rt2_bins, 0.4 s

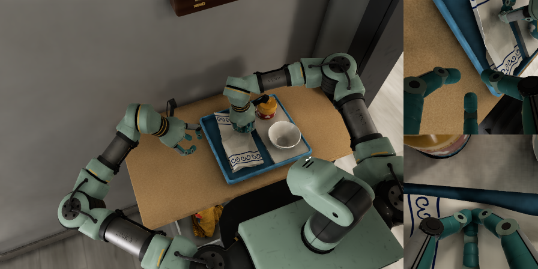R 505 -79 32, 1 -16 -99, -91 41 -8, 0, tips 0 -6 147, 5 4 149, -5 3 148. L 474 123 115, -1 -57 -82, 0 -82 57, 29, tips 0 23 146, 20 -11 147, -19 -11 146. Base. Camera -74 246 1006, 53 -15 -84, -35 -94 -5

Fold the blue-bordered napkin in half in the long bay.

0 128 124 125 128 128 128 226 128 128 128 128 128 128 128 128 128 128 128 128 128 128 128 201 128 128 128 128 128 128 128 128 128 128 128 128
